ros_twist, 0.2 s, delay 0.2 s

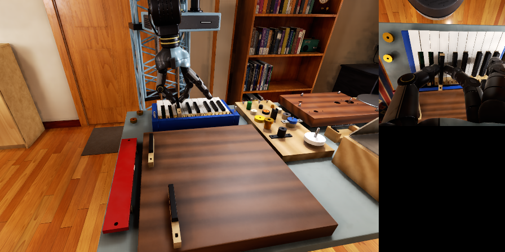R 504 -140 57, 3 9 -100, 30 95 10, 5, tips 0 -16 175, 30 112 167, 0 13 177, -30 112 167. Camera 1136 -387 337, -78 37 -51, 42 91 1

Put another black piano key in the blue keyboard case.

twist: {linear: {x: 0.001, y: -0.001, z: 0.019}, angular: {x: 0.00, y: -0.05, z: 0.16}}
gripper: {position: 0.000}
thumb: {thumb_x: 0.000, thumb_y: 0.000, thumb_z: 0.000}
index: {index_x: 0.000, index_y: -0.026, index_z: 0.011}
middle: {middle_x: 0.000, middle_y: 0.000, middle_z: 0.000}
ring: {ring_x: 0.000, ring_y: -0.022, ring_z: 0.012}
